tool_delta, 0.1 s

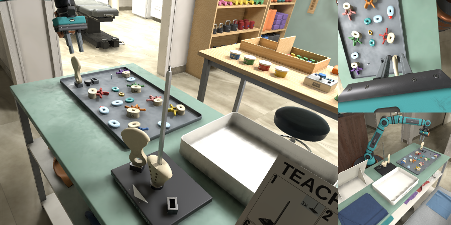R -332 333 964, 24 94 -25, -72 0 -69, 28. Camera 1268, 5 52 85, 99 -10 0

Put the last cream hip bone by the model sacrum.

R464492502499500504500
